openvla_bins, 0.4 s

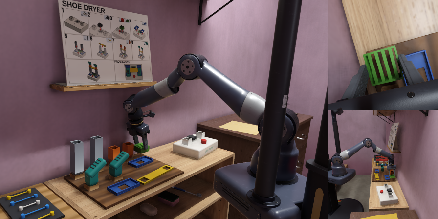R -112 171 1282, 13 88 46, 74 23 -64, 55. Base. Camera 1227, 5 -98 -20

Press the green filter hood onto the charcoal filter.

134 126 129 128 127 128 104 128 128 128
